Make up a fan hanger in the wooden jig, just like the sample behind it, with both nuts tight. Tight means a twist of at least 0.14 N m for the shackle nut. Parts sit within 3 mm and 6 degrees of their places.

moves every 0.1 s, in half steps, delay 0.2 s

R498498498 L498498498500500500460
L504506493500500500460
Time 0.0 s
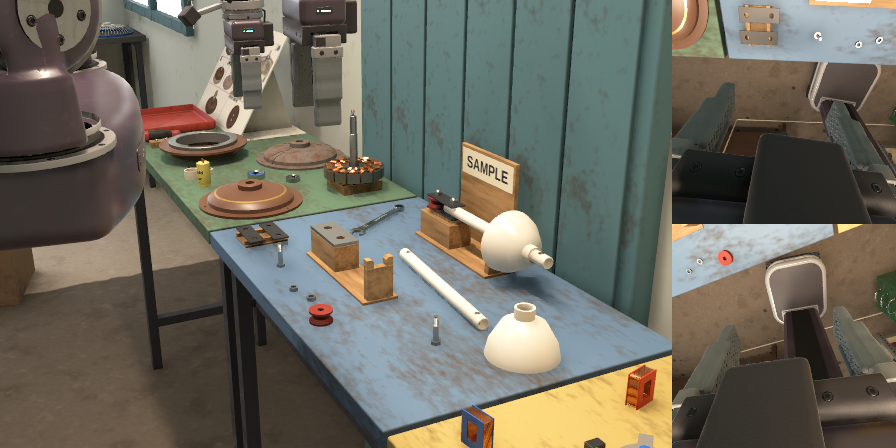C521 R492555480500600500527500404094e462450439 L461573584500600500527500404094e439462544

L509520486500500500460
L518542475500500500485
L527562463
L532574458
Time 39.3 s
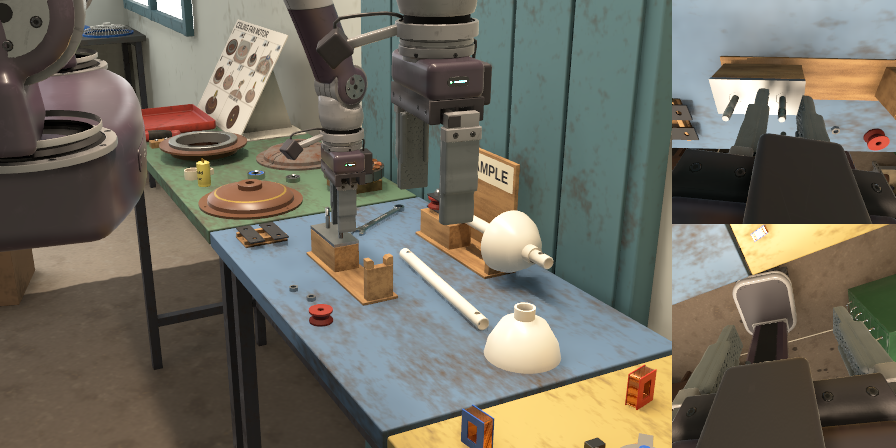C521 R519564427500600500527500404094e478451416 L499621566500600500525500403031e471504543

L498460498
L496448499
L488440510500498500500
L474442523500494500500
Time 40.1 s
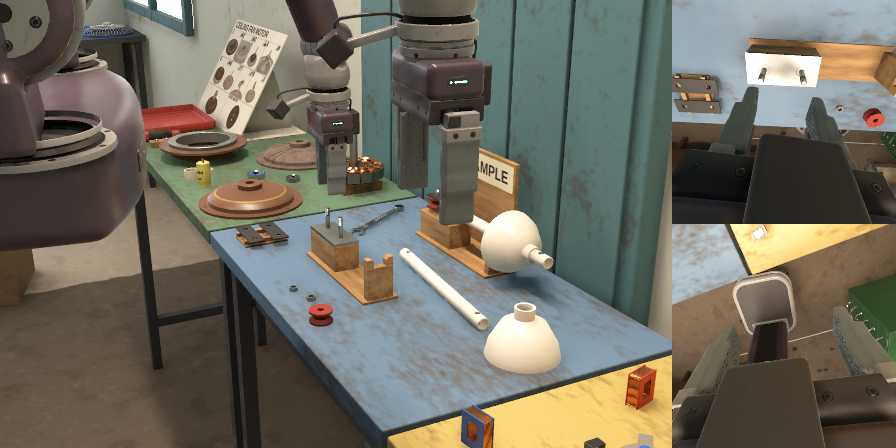C521 R519564427500600500527500404094e478451416 L493606572501600500529500404051e466491545

L444504559500492500500
L444506557500492500500
L449516554502492500500
L454528551502492500500
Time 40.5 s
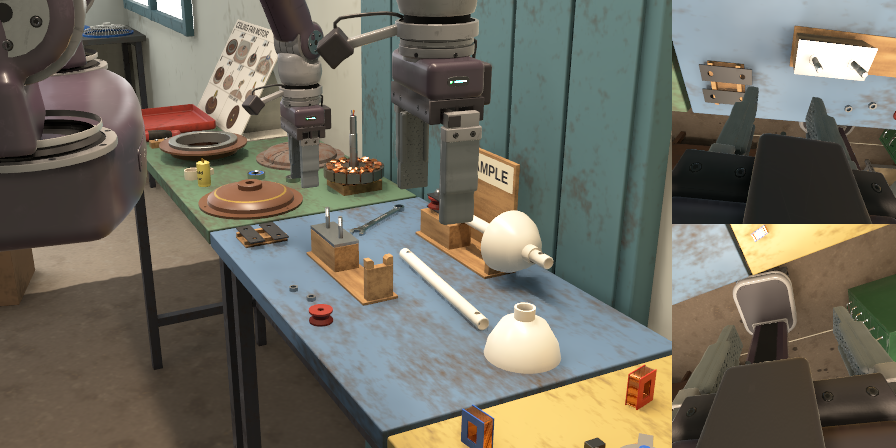C521 R519564427500600500527500404094e478451416 L482607586500600499534499406051e458492553

L460542549502494500500
L465552546502494500500
L471552537502494500500
L478546526
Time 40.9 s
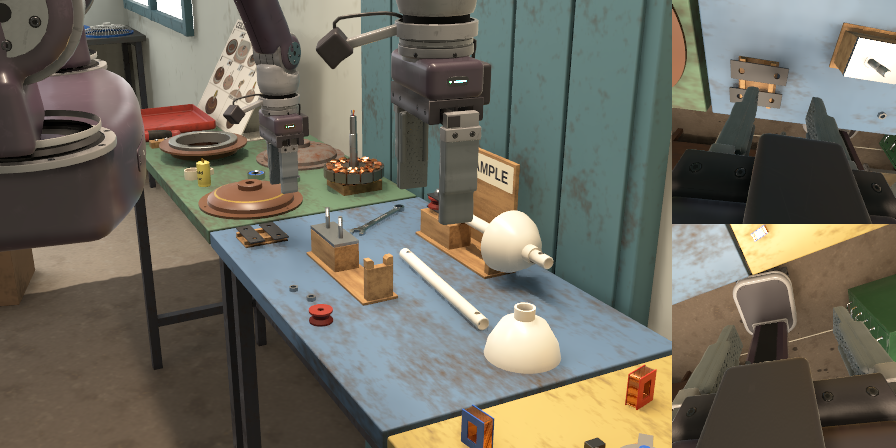C521 R519564427500600500527500404094e478451416 L474613595500600499538499408051e452500560

L484534517
L488522510
L493510503
hold
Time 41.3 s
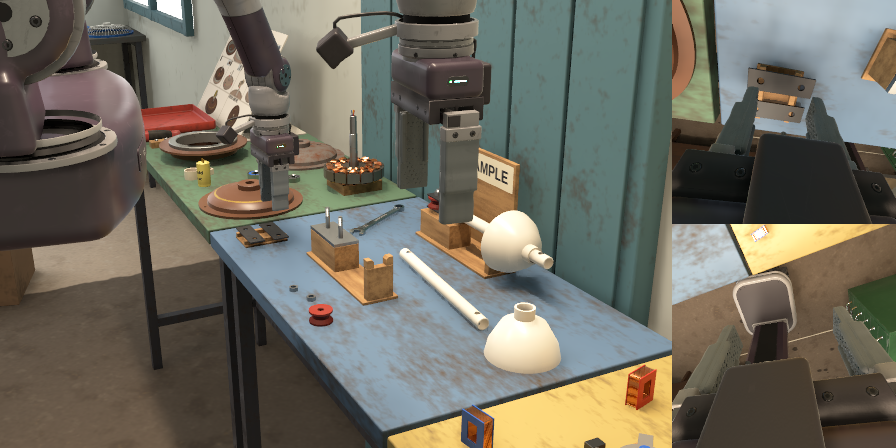C521 R519564428500600500527500404094e478451416 L468624602500600499541499409051e449511564

L500498498
hold
L500498498500500500540
L498502498500500500540
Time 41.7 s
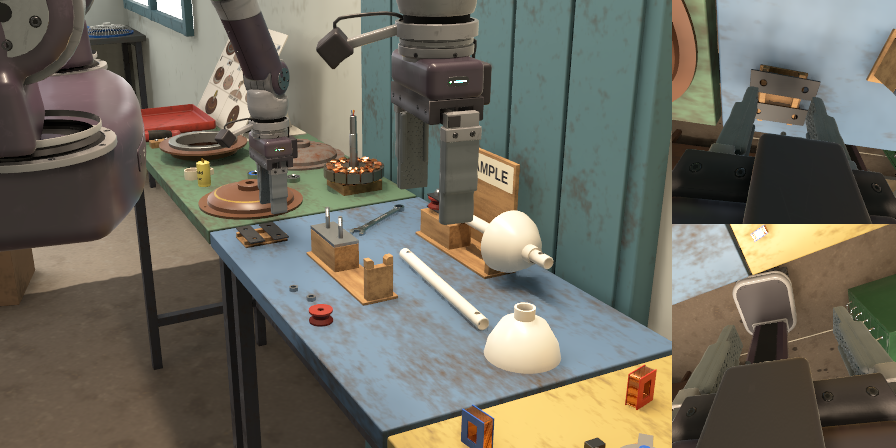C521 R519564427500600500527500404094e478451416 L468625603500600500541500409051e448512565

L498508498500500500529
L499514496
L499520496
L501522496
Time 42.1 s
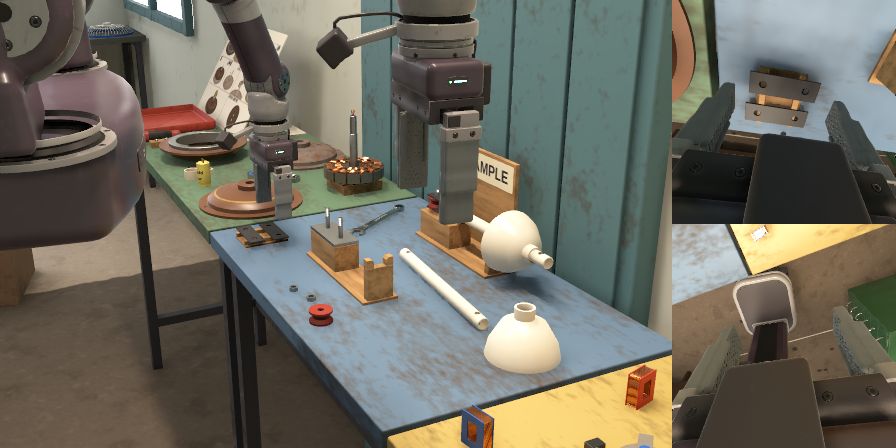C521 R519564427500600500527500404094e478451416 L468626603500600500541500409094e448513565

L501522496
L500522498
L499524496
L498522498
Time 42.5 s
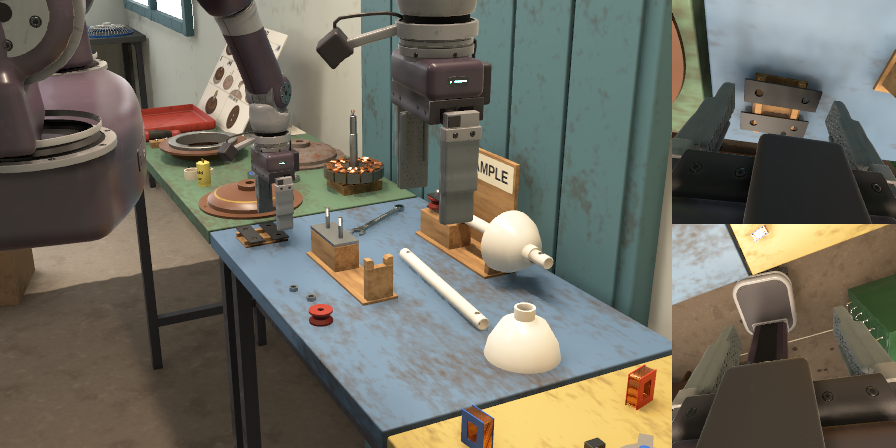C521 R519564427500600500527500404094e478451416 L468631602500600500541500409094e449518565

L497520497
L496516499
L498510500
L498504498
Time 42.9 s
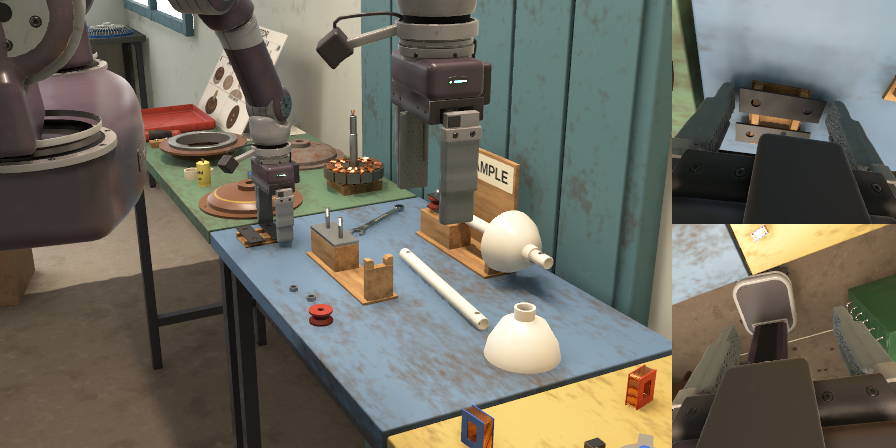C521 R519564427500600500527500404094e478451416 L468637602500600499541500409094e448523565

hold
L498498498
hold
L498498498500500500460
L498498498500500500460
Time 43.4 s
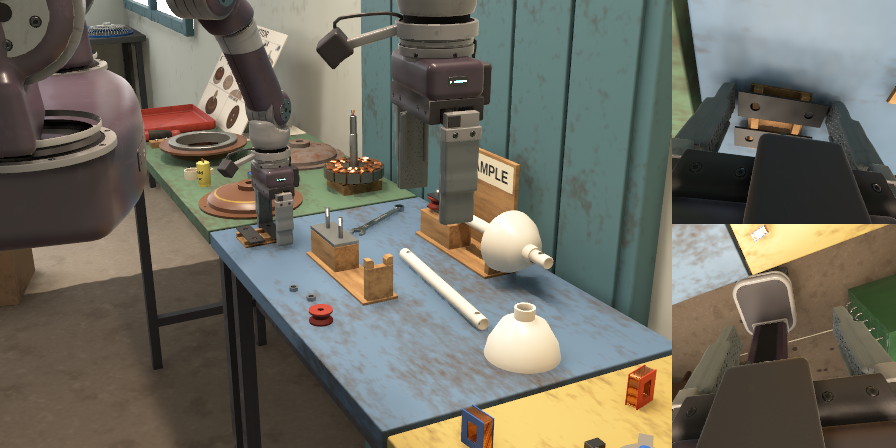C521 R519564427500600500527500404094e478451416 L468638602500600500541500409094e448525565

L500496498500500500460
L500496498500500500490
L498498498502500500490
L498498498502500500490
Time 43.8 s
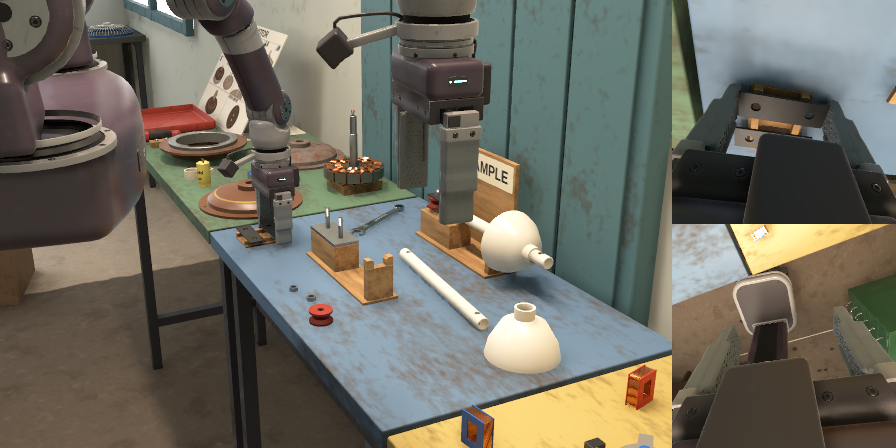C521 R519564427500600500527500404094e478451416 L468638602500600499541500409083e448525565

hold
hold
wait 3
L498486498
L498474498
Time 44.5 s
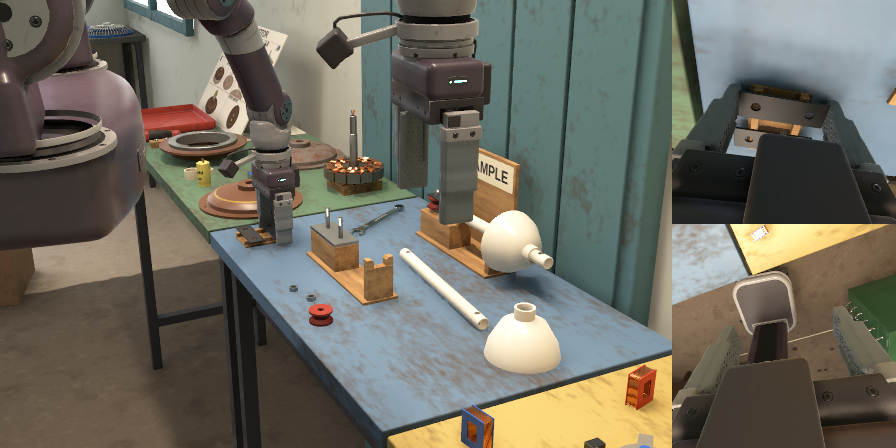C521 R519564427500600500527500404094e478451416 L468638602500600500541500409083e449525564

L498460498
L497448495
L497432495498500500500
L499420496
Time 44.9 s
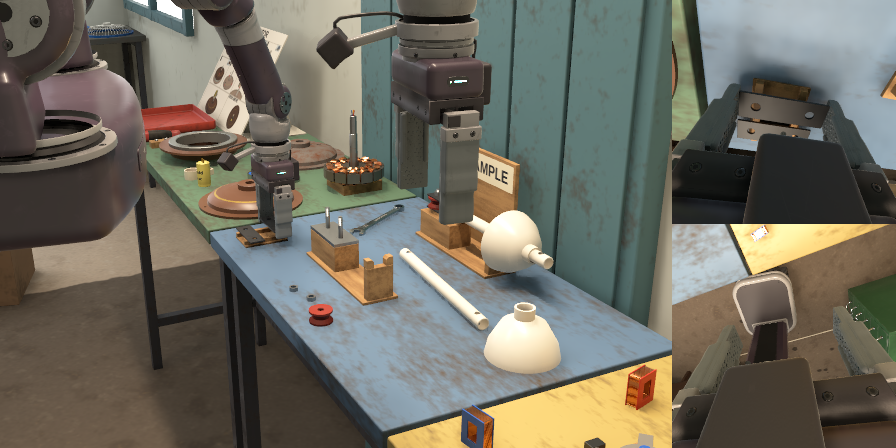C521 R519564427500600500527500404094e478451416 L468634602500600501541501409083e449520565

L507420489
L517426477
L531442464
L544458450
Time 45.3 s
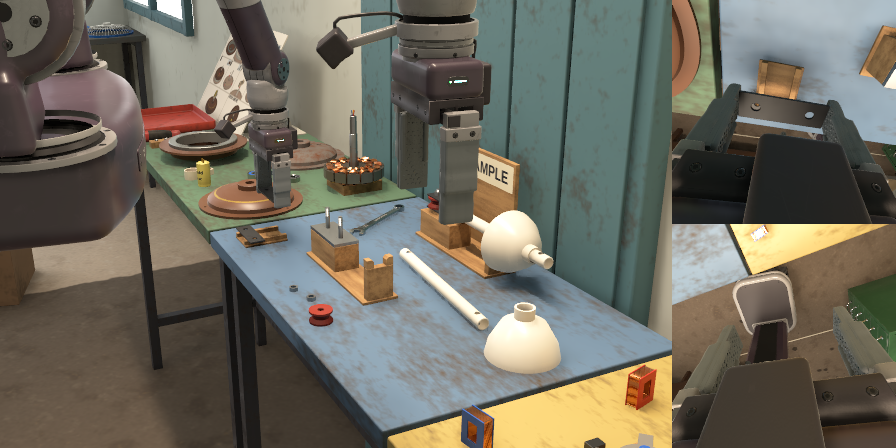C521 R519564427500600500527500404094e478451416 L469618601500600500541500409083e448506563

L550476442
L551488438
L551494438
L553494438
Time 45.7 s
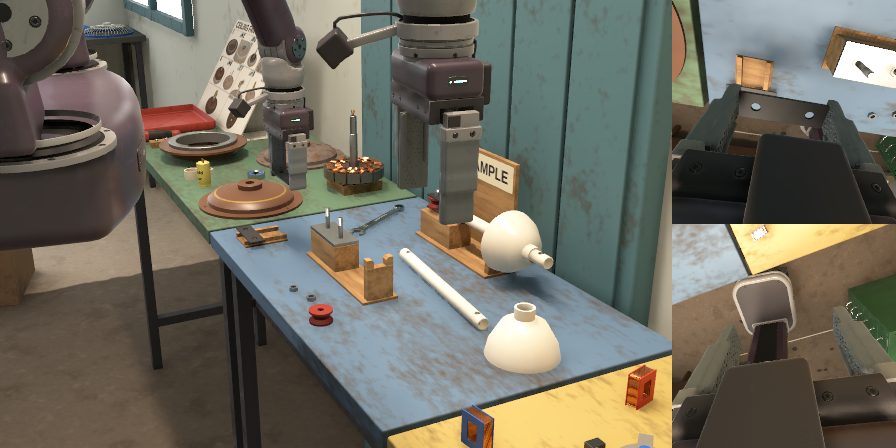C521 R519564427500600500527500404094e479451416 L477610592500600500541500409083e454496557

L553492438
L550496440
L542510450
L531524464
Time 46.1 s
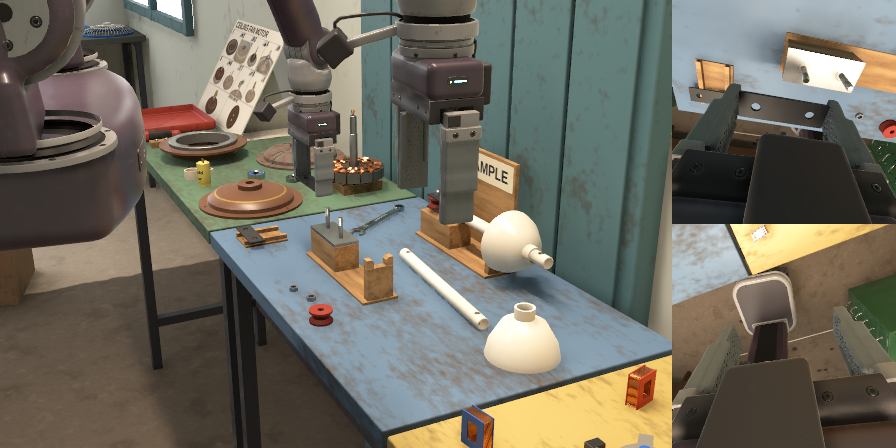C521 R519564427500600500527500404094e478451416 L487609581500600500541500409083e462494550

L517526481
L506522491
L500512498
hold
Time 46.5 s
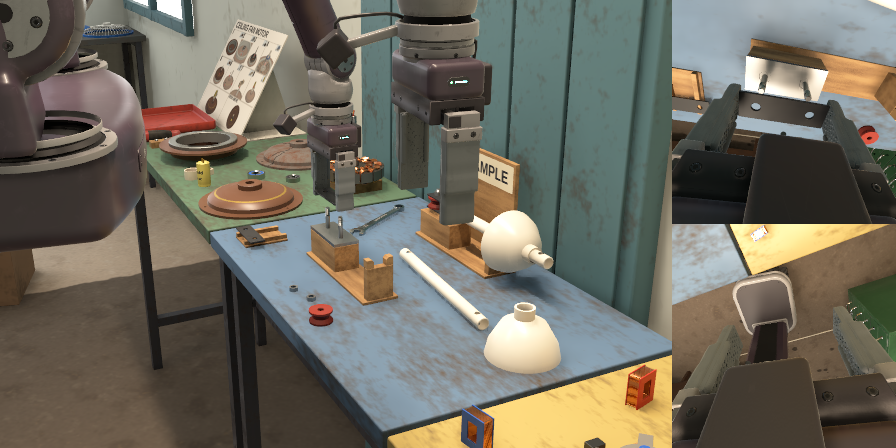C521 R519564427500600500527500404094e478451416 L496613572500600500541500409083e467497546

hold
hold
L498500498
L498504500
L500508500
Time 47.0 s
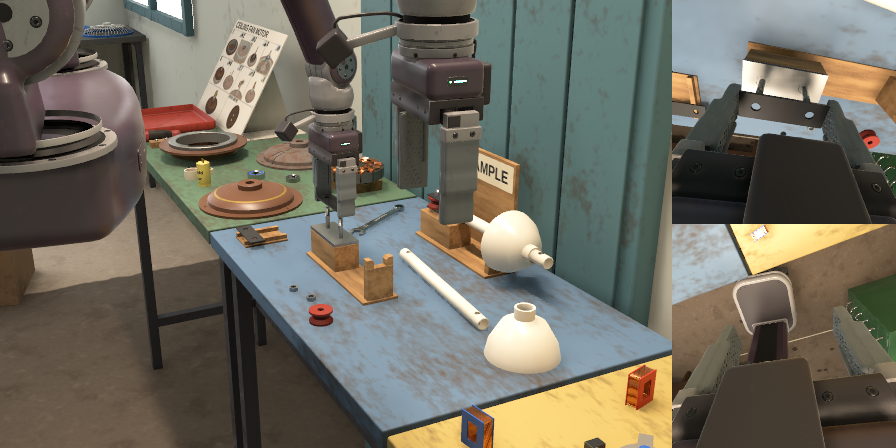C521 R519564427500600500527500404094e478451416 L496615572500600500541500409083e467499546

L500510500
L498510498
L498506500
L498506500
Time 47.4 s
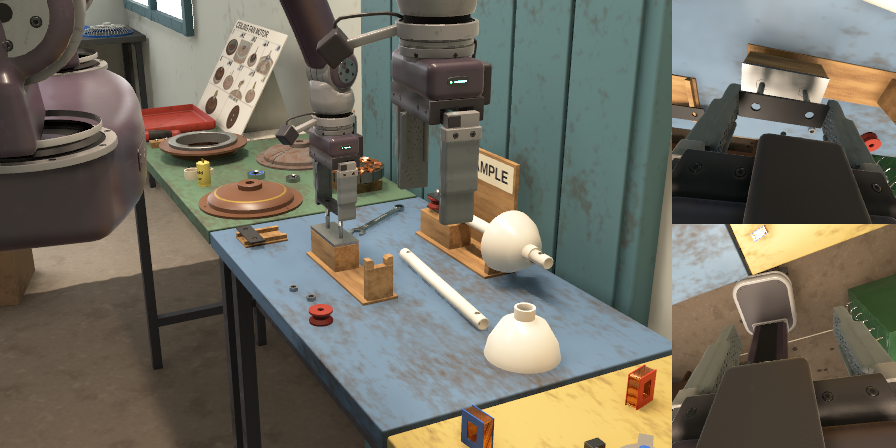C521 R519564427500600500527500404094e478451416 L496617572500600500541500409083e468501547

L498506500
L498506498
L498504498
L498506498
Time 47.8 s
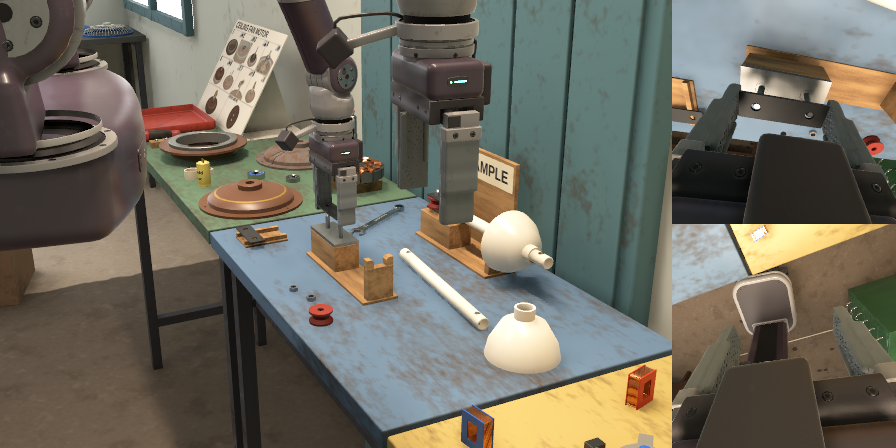C521 R519564427500600500527500404094e478451416 L496619572500600500541500409083e468503547

L498506498
L500508500
L498508500
L498510498
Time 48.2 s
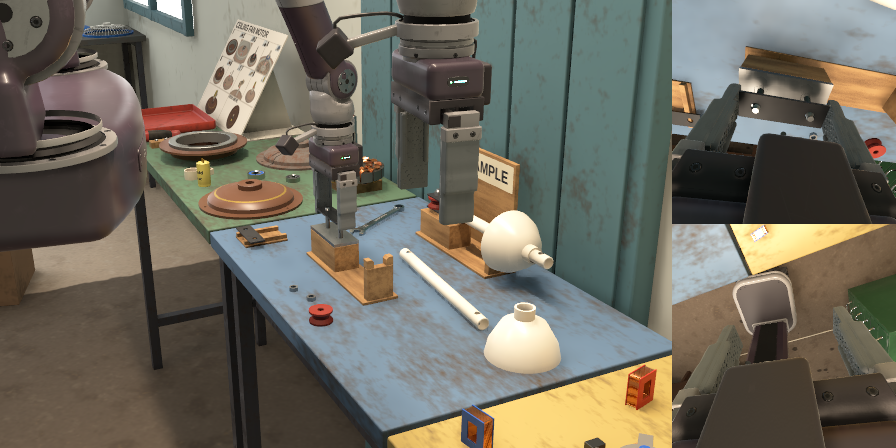C521 R519564427500600500527500404094e478451416 L496620572500600500541500409083e468504547

L498508498
L498508498
L498508498
L498508498
